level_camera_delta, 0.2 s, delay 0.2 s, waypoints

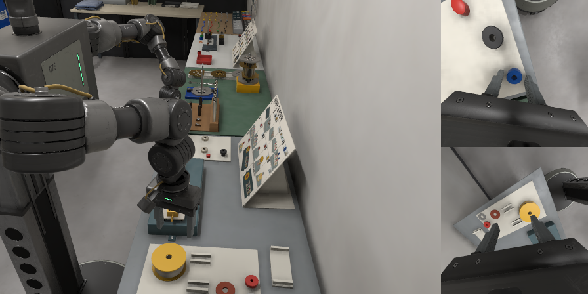R -81 593 563, 0 100 0, -95 0 32, 66. L -193 829 1351, 0 100 0, -82 0 57, 44. Camera 1705, 2 54 84, 100 -4 0

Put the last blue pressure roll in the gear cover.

R500500500 L500500500500500500492
